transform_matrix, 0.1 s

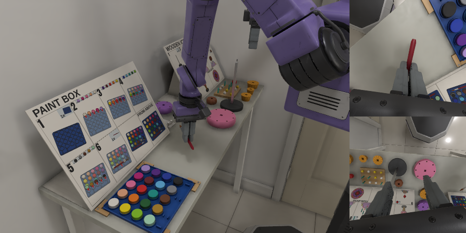R 384 -127 1089, 0 0 -100, -50 87 0, 60. L 375 248 858, 1 3 -100, 52 85 3, 8. Base. Camera -70 778 1335, 60 -63 -50, -73 -69 0
right matrix: -0.867 -0.499 0.002 0.384 -0.499 0.867 0.005 -0.127 -0.004 0.003 -1.000 1.089; gripper: 0.060
left matrix: -0.851 0.525 0.010 0.375 0.525 0.851 0.031 0.248 0.008 0.032 -0.999 0.858; gripper: 0.008
base: 0.000 0.000 0.000

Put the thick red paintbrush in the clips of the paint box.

right matrix: -0.867 -0.499 0.002 0.384 -0.499 0.867 0.004 -0.127 -0.003 0.002 -1.000 1.089
left matrix: -0.747 0.665 0.003 0.346 0.665 0.746 0.031 0.286 0.018 0.025 -1.000 0.855; gripper: 0.005
